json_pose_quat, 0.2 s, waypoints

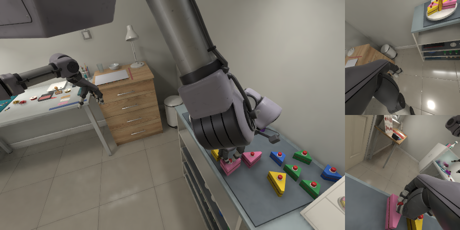R 203 -380 75, 0 0 -100, -58 81 0, 6, tips 15 36 125, 21 58 126, 5 56 126, -12 41 59, -27 38 54. L 167 305 213, -33 4 -94, -94 5 34, 96, tips 15 12 123, 26 -105 124, 5 -106 125, -16 -106 122, -40 -102 103. Base. Camera -237 -426 604, 68 44 -58, 47 -88 -11
{"right": {"position": [0.203, -0.380, 0.075], "rotation": [0.001, -0.306, 0.952, 0.000], "gripper": 0.006, "thumb": [0.015, 0.036, 0.125], "index": [0.021, 0.058, 0.126], "middle": [0.005, 0.056, 0.126], "ring": [-0.012, 0.041, 0.059], "little": [-0.027, 0.038, 0.054]}, "left": {"position": [0.167, 0.305, 0.213], "rotation": [0.109, 0.677, -0.716, -0.132], "gripper": 0.096, "thumb": [0.015, 0.012, 0.123], "index": [0.026, -0.105, 0.124], "middle": [0.005, -0.106, 0.125], "ring": [-0.016, -0.106, 0.122], "little": [-0.040, -0.102, 0.103]}, "base": [0.000, 0.000, 0.000]}

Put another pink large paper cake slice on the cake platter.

{"right": {"position": [0.207, -0.380, 0.107], "rotation": [0.000, -0.277, 0.961, 0.002], "gripper": 0.000, "thumb": [0.016, 0.045, 0.122], "index": [0.021, 0.053, 0.124], "middle": [0.005, 0.051, 0.123], "ring": [-0.011, 0.041, 0.057], "little": [-0.027, 0.038, 0.053]}, "left": {"position": [0.167, 0.305, 0.212]}}
